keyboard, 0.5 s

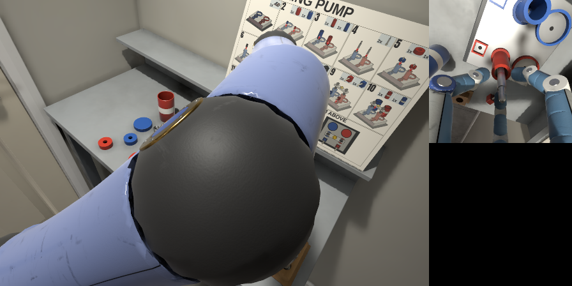R 115 438 382, 2 100 1, 68 -2 73, 34, tips 0 -25 147, 22 12 147, -22 12 147. Base. Camera 589, 6 73 68, 100 -8 0

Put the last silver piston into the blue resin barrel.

> d5 r58 s14
